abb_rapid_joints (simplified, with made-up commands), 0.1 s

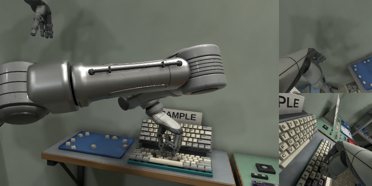R joints 60 96 -77 122 69 -96 146, 482 -575 51, 1 4 -100, -22 -97 -4, 10, tips 16 33 134, 16 70 135, 7 48 77, -10 45 67. L joints 120 35 -64 73 -97 99 -116, 584 -68 441, 0 0 -100, -100 0 0, 104, tips 9 10 133, 25 -112 135, 6 -113 135, -11 -113 131. Torso joints 668. Base. Camera -398 -496 407, 98 4 -17, 5 -100 6
T_ROB_R: MoveAbsJ [59.6,95.6,-76.9,121.7,69.1,-95.8,146.1], v10, fine, tool0;
T_ROB_R: g_MoveTo 9.5;
T_ROB_R: Set_thumb [15.7,33.2,134.0];
T_ROB_R: Set_index [16.2,70.3,135.4];
T_ROB_R: Set_middle [7.1,47.6,76.6];
T_ROB_R: Set_ring [-10.5,44.6,67.4];
T_ROB_L: MoveAbsJ [119.7,35.2,-64.1,73.4,-96.7,98.7,-116.5], v10, fine, tool0;
T_ROB_L: g_MoveTo 103.7;
T_ROB_L: Set_thumb [8.8,9.9,133.1];
T_ROB_L: Set_index [24.9,-112.5,134.8];
T_ROB_L: Set_middle [6.5,-112.6,135.3];
T_ROB_L: Set_ring [-11.4,-113.2,131.3];
Set_torso [667.5];
Set_base [0.0,0.0,0.0];

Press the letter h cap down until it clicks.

T_ROB_R: MoveAbsJ [59.8,95.6,-76.1,121.9,70.9,-94.8,146.2], v80, fine, tool0;
T_ROB_R: g_MoveTo 10.1;
T_ROB_R: Set_thumb [15.8,32.5,134.0];
T_ROB_R: Set_index [16.2,69.3,135.4];
T_ROB_R: Set_middle [7.1,47.6,78.4];
T_ROB_R: Set_ring [-10.5,43.5,70.4];
Set_base [-0.1,0.1,0.0];
